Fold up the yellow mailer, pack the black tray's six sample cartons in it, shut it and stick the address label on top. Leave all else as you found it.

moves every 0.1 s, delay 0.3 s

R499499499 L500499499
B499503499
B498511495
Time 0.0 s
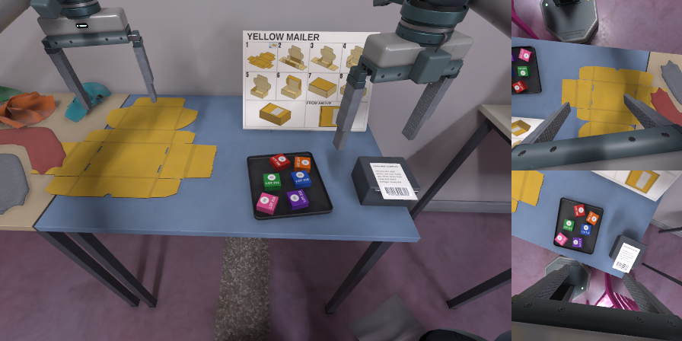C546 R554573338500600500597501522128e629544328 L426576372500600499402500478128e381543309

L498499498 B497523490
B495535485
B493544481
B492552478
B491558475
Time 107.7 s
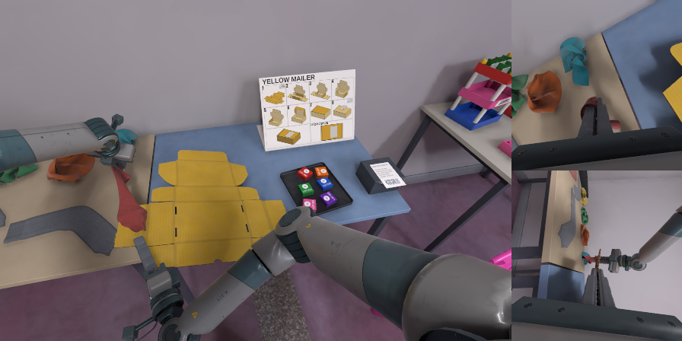C546 R421655331441499580516402510003e528626319 L378662407472586543596529503004e377564305

hold
hold
hold
hold
hold
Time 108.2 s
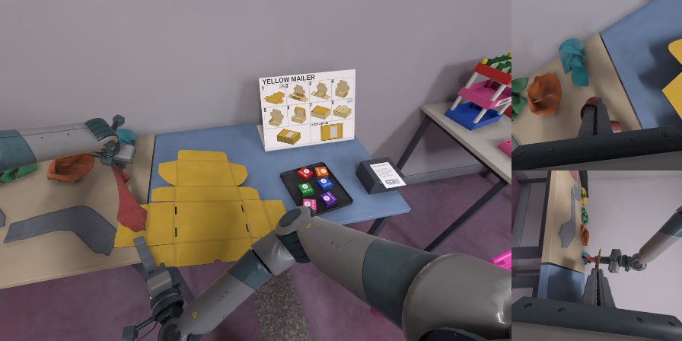C546 R421655331441499580516402510003e528626319 L378662407472586544595530502004e376564305

hold
hold
hold
L494495505
L493496507
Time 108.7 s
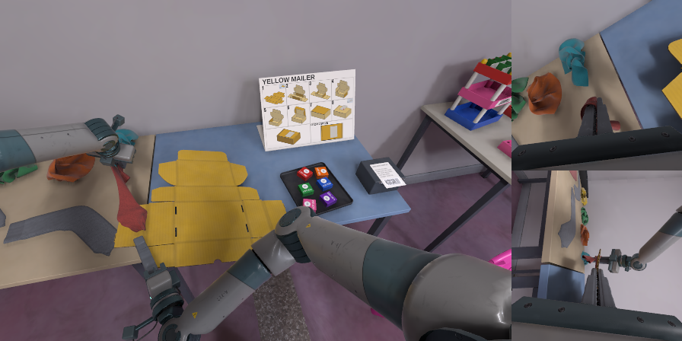C546 R421655331441499580516402510003e528626319 L378662407472586544595530502004e376564305

L492496509
L492497511
L492497511
L492496511
L491495511
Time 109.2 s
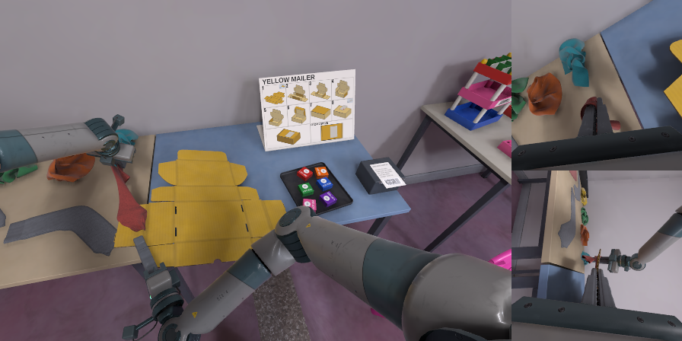C546 R421655331441499580516402510003e528626320 L378662409472586544595530502004e378565305

L490495512
L490495512
L490495511
L490495511
L489494512
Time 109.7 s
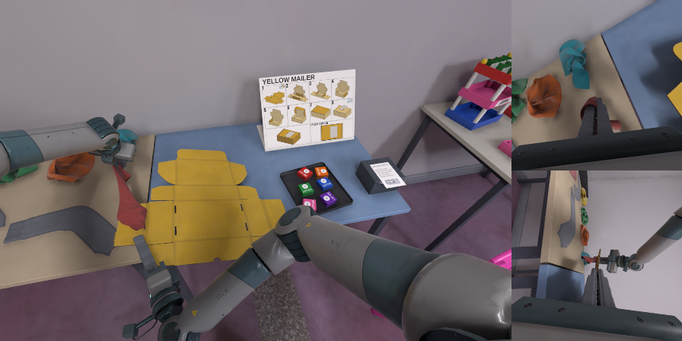C546 R421655332440499580516402510003e528626320 L377663411472586544595530503004e379567307

L488494512
L488494513
L488494513
L488494513
L493497510
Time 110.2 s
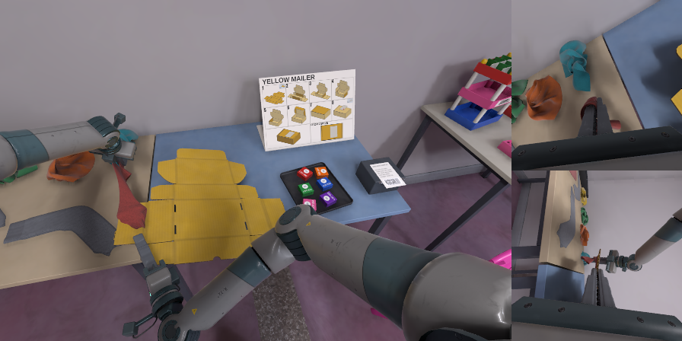C546 R420655333440499580516402510003e528625320 L376664413472585544595530503004e382569308

L492495510
L491495510
L491495509
L491496509
L490495510
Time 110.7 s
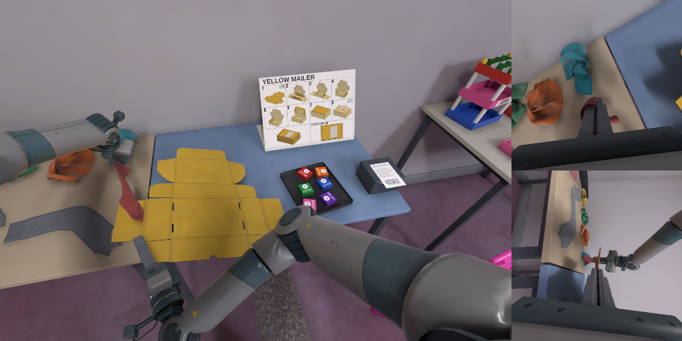C546 R421655331439499580516402511003e528625320 L374664417472586544595530502004e386571310

L490495511
L490494510
L491494507
hold
L493493503
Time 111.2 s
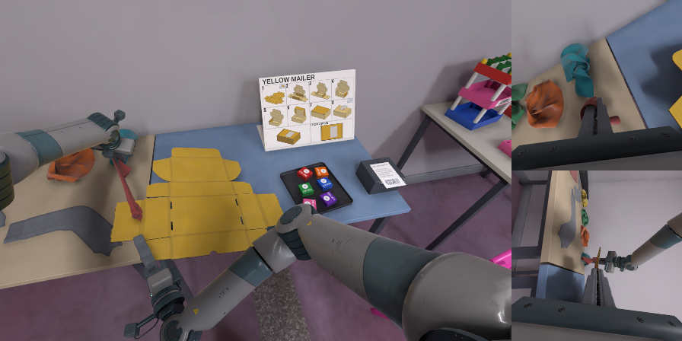C546 R421655331440499580515402511002e528625320 L372665420472586543595530503004e390574312

hold
hold
L498493496
L502493488e489491496
L506494480
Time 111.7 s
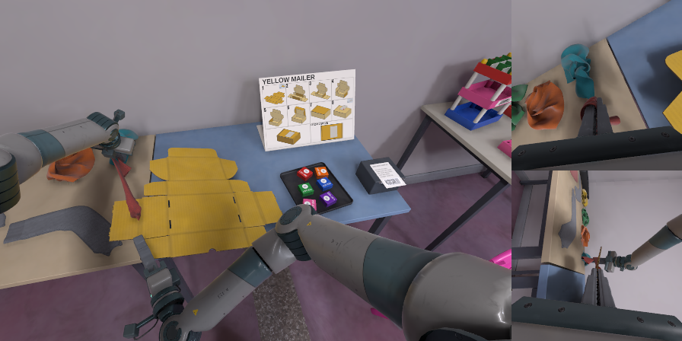C546 R421655332440499580515402511002e528625320 L372666420472586544595530503004e390574312

L510495474
L514497470498502499500
R506502492 L516498469
R507505490500502499500 L516500470
R508508486501501498500e498505494 L515500472
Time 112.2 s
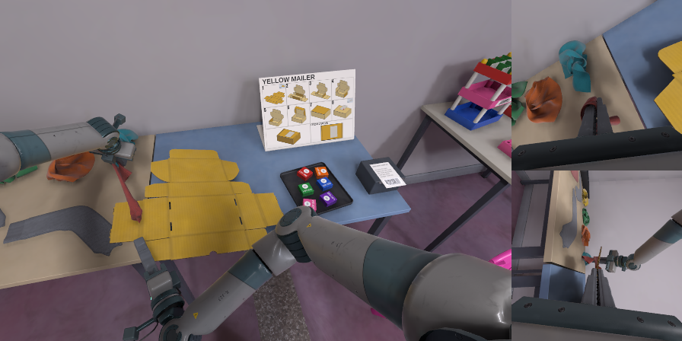C546 R422655330441500580515402511002e528626319 L376665411473585544595530501004e380567307

R510513482502501497500 L515501473
R512516480503501496500e504515485 L514502475e492495494
R511521480503501495500e509522479 L514503476
R510525483504501495500 L513503476
R508528487504501494500 L512504476
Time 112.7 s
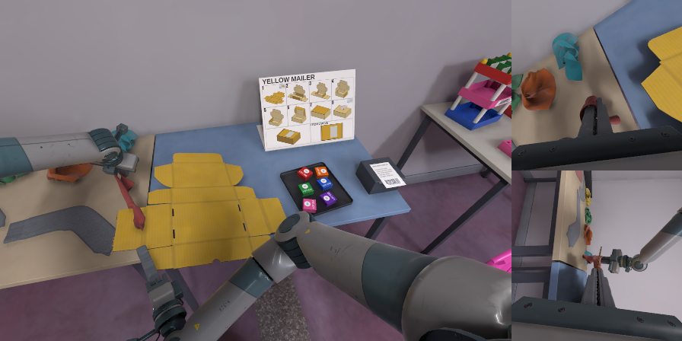C546 R424659325441501581513401510002e528628317 L382666400473586544596529500004e374565303

R505530491504501494500 L512504477
R503531495504501494500 L511504479
R502531498503501494500 L510502482
R502527499503501495500 L508500489
R502522499e504512484 L505499494
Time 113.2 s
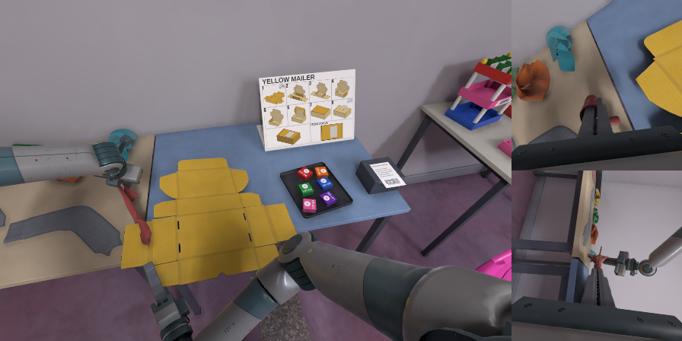C546 R427672319442500582504400503002e530637307 L388668389473586543596529500004e369564299

R502516499e505510486
R502512498500500499500
hold
R501503498
hold
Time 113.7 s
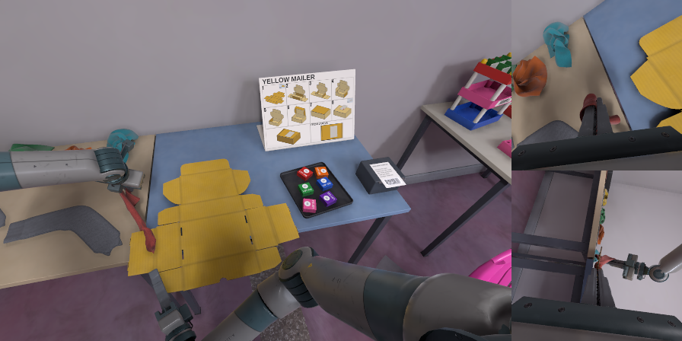C546 R427681319443500582500400500002e530641302 L390669387473586543596529500004e369564298

hold
hold
L503500496503500501500
L506502492506500502500
L510504487510500502500
L512505485512500502500
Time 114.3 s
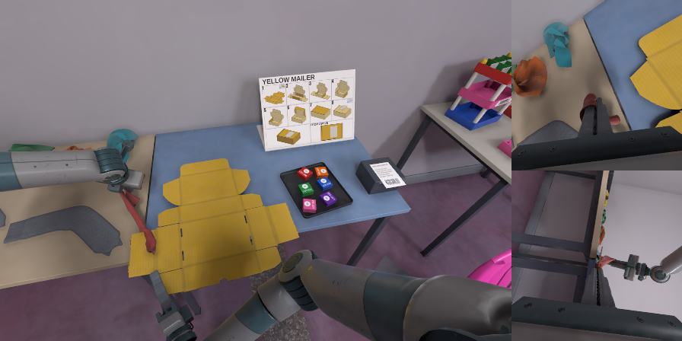C546 R427683319443500582500400500002e530642300 L390669387473586544596530501004e369564298

L513506486512500502500
R501499500500500500515 L512504488511500502500
R502499500500500500514 L508502492
L504501496504500501500
L502499499
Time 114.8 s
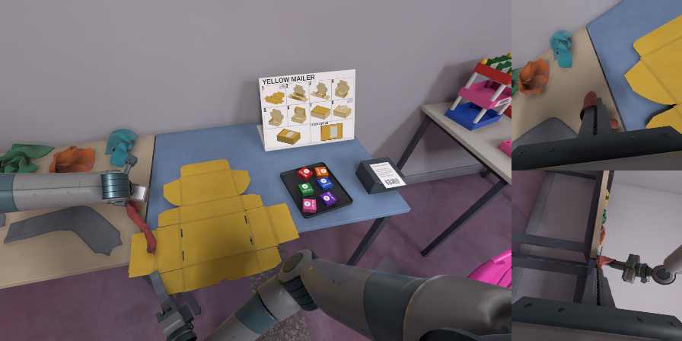C546 R427683319443500582499400500005e530642301 L394671382471578556595532505004e366569294

R500499500
R498499503
R497499507
R495498512
R495499514
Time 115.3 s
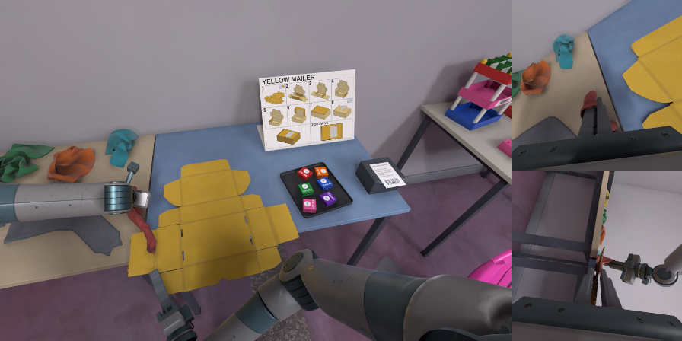C546 R427683319443500582499400500016e530642301 L395672381470574560594533507004e365573293

R494499515
R494499514
R494499514500501500500
R495499512
R497499508
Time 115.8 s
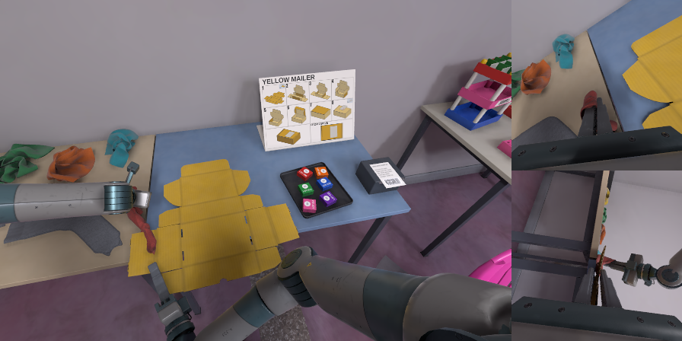C546 R425683325443500582499400500016e529641302 L395672381470574560594533507004e365573293

hold
hold
hold
R501499499500500500484
hold
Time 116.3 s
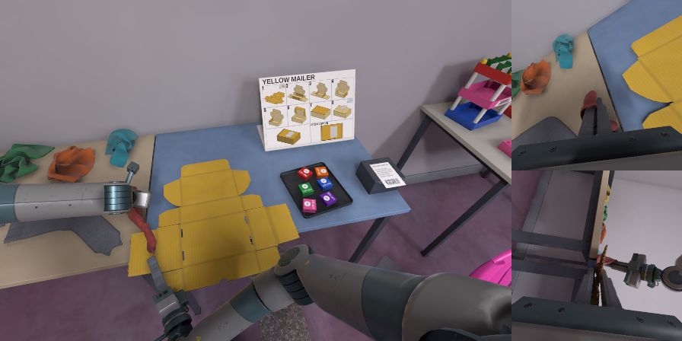C546 R423683329443500582499400500016e528640303 L395672381470574560594533507004e365573293

hold
hold
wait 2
R502495497
R502490495499500500500 L501499500
R503484493498500502500e503496508 L501499506
